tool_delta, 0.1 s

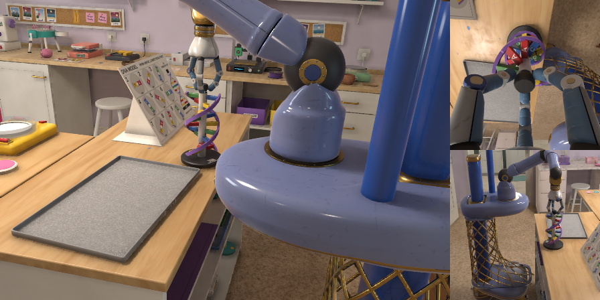R -55 264 1143, 0 100 -1, 78 -1 -63, 31, tips 0 -24 146, 20 11 146, -20 12 146. Base. Camera 1270, 2 38 93, 100 -4 0

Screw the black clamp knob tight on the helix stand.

R500500500500500500513t500493499i506504499m496503500 B500500500
